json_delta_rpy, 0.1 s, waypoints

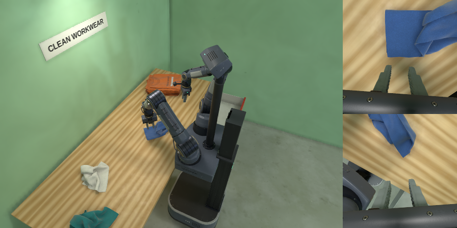R 276 -266 1080, 7 5 -100, 58 -81 0, 34. L 442 -3 939, -2 -2 -100, -76 -65 2, 32. Base. Camera -221 1014 2184, 32 -66 -68, -91 -42 -1

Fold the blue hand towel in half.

{"right": {"position": {"x": 14.0, "y": 27.3, "z": -7.5}, "rotation": {"roll": 0.3, "pitch": -0.1, "yaw": 0.0}}, "left": {"position": {"x": 10.6, "y": 28.2, "z": -51.9}, "rotation": {"roll": -2.2, "pitch": 2.9, "yaw": 4.4}}, "base": {"forward": 0.1, "left": -0.5, "turn_left": 0.0}}
